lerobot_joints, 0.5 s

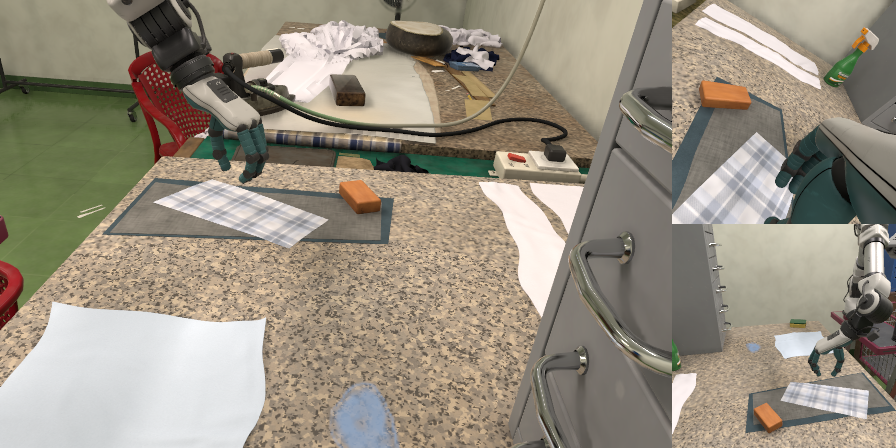R joints -60 41 5 94 -52 54 119, 650 417 87, -1 0 -100, 94 -34 -1, 31, tips 16 26 123, 21 70 125, 4 74 125, -12 75 122. Camera 836 -343 434, -3 87 -50, 100 7 6
{"j1.pos": -60.4, "j2.pos": 41.3, "j3.pos": 4.8, "j4.pos": 93.6, "j5.pos": -51.9, "j6.pos": 54.4, "j7.pos": 118.7, "grip.pos": 33, "thumb_x.pos": 15.6, "thumb_y.pos": 25.6, "thumb_z.pos": 123.2, "index_x.pos": 21.0, "index_y.pos": 70.2, "index_z.pos": 124.6, "middle_x.pos": 4.0, "middle_y.pos": 73.6, "middle_z.pos": 124.9, "ring_x.pos": -12.4, "ring_y.pos": 75.4, "ring_z.pos": 121.8}

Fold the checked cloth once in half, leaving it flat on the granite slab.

{"j1.pos": -60.9, "j2.pos": 47.8, "j3.pos": 3.4, "j4.pos": 91.4, "j5.pos": -53.9, "j6.pos": 51.4, "j7.pos": 123.5, "grip.pos": 42, "thumb_x.pos": 14.6, "thumb_y.pos": 19.6, "thumb_z.pos": 124.2, "index_x.pos": 21.0, "index_y.pos": 74.9, "index_z.pos": 125.6, "middle_x.pos": 4.1, "middle_y.pos": 74.3, "middle_z.pos": 125.2, "ring_x.pos": -12.5, "ring_y.pos": 75.1, "ring_z.pos": 121.8}
